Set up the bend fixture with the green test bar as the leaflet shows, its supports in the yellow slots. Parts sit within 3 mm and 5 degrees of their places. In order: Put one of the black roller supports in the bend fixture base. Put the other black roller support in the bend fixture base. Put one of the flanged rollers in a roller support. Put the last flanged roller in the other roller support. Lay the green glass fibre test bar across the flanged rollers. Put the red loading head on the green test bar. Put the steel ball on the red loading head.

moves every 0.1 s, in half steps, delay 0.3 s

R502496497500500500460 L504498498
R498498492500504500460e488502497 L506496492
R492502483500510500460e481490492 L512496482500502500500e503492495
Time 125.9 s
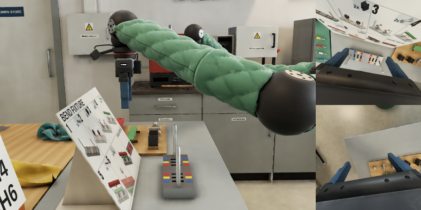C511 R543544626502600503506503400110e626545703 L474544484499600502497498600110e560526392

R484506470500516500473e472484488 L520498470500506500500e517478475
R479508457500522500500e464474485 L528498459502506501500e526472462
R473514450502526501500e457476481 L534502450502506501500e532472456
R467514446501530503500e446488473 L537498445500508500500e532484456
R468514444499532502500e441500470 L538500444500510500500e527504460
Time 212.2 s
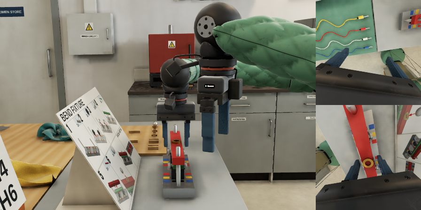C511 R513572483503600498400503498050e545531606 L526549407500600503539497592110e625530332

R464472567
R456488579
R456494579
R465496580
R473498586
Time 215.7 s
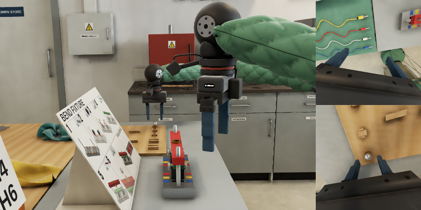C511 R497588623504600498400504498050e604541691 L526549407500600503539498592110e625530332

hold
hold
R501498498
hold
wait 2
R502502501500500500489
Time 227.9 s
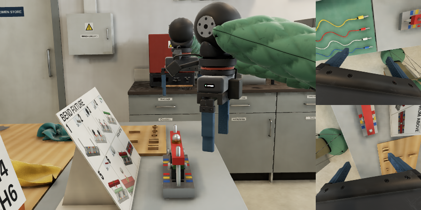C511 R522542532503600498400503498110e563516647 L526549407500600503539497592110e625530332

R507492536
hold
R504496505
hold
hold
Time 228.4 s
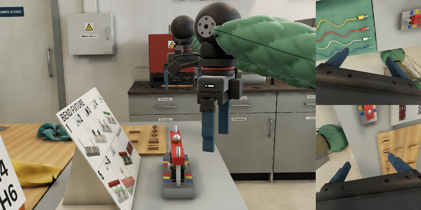C511 R524540545503600498400503498110e572514659 L526549407500600503539497592110e625530332

hold
R502498504
hold
hold
hold
hold
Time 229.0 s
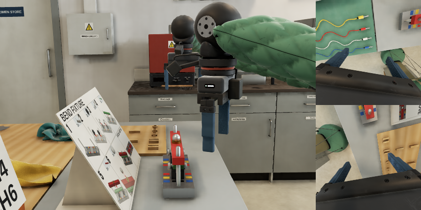C511 R524539545503600498400503498110e572514659 L526549407500600503539497592110e625530332

hold
hold
hold
hold
hold
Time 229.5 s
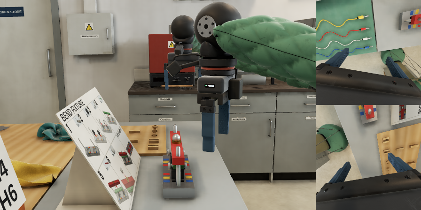C511 R524539545503600498400503498110e572514659 L526549407500600503539497592110e625530332

hold
hold
hold
hold
hold
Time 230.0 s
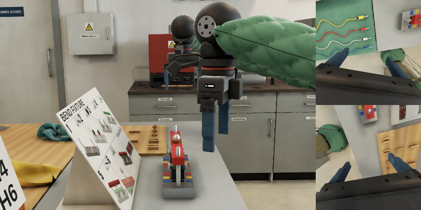C511 R524539545503600498400503498110e572514659 L526549407500600503539497592110e625530332

done
